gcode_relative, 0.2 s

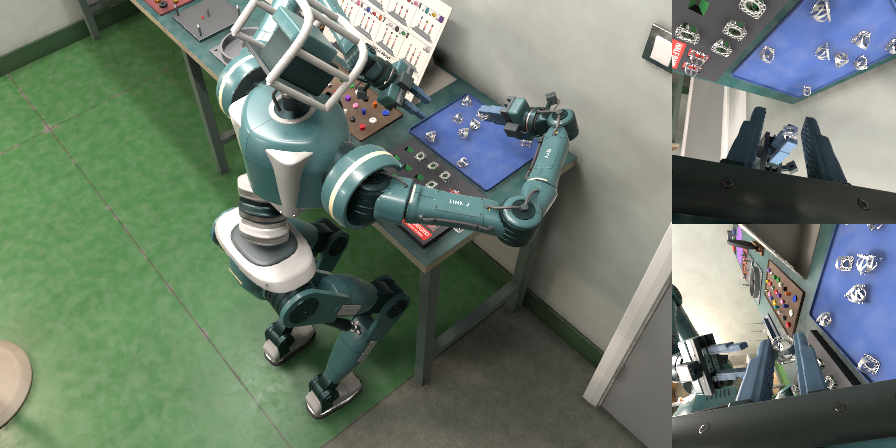R 489 -152 160, -16 92 -35, 39 -26 -88, 20. L 374 -43 178, 51 -50 -70, 82 52 23, 36. Base. Camera -522 -972 1343, 34 52 -78, 79 -61 -7

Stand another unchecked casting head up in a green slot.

T1 G91 G1 X-1.9 Y19.2 Z17.9 A8.8 B12.8 C2.1 S15.4
T2 G91 G1 X40.3 Y-12.1 Z16.6 A-14.9 B-2.9 C2.8 S36.4
